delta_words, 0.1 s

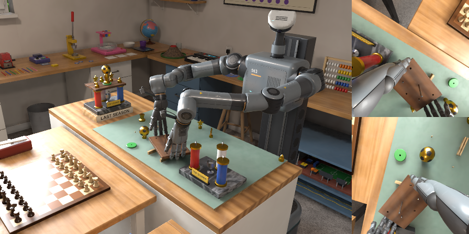R -45 666 1382, 33 42 -84, -15 91 39, 28, tips 59 103 74, 33 142 96, 6 153 102, -22 145 97. L -11 664 1294, -34 42 84, -16 -91 39, 27, tips 59 -103 74, 33 -141 98, 6 -152 103, -22 -143 98. Base. Camera 799, 1 40 91, 100 -2 0

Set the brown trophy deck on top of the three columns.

R right 6 up 26 near 8 tipnear 3 tipright 1 close 15t500500500i499494506m500498501r500496504 L left 3 up 25 away 11 tipaway 2 tipleft 1 close 15t500501500i499505504m500502503r501506506 B500500500
